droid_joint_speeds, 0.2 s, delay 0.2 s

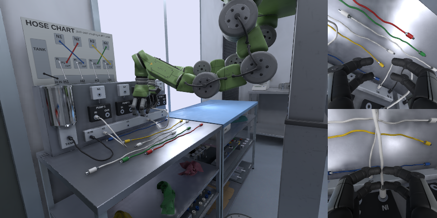R joints -24 47 25 29 149 118 76, 634 95 982, 2 17 -99, 0 99 17, 1, tips 19 -9 131, 18 8 131, -18 9 131, -18 -9 131. L joints 14 -22 83 58 62 -148 -15, 483 293 998, 11 0 -99, -48 88 -5, 36, tips 18 26 131, 18 -26 131, -18 -26 131, -18 26 131. Torso joints 752. Base. Camera -96 816 1163, 63 -75 -18, -77 -64 -5

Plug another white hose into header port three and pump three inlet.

[0.03, 0.30, -0.29, -0.15, 0.11, -0.20, 0.06, 1.00, 0.000, 0.015, -0.012, 0.000, -0.019, -0.017, 0.000, -0.019, -0.019, 0.000, 0.025, -0.019, 0.00, 0.01, -0.01, -0.01, 0.00, 0.00, 0.00, 0.72, 0.000, 0.000, 0.000, 0.000, 0.000, 0.000, 0.000, 0.000, 0.000, 0.000, 0.000, 0.000, 0.000, 0.000, 0.000, 0.00]
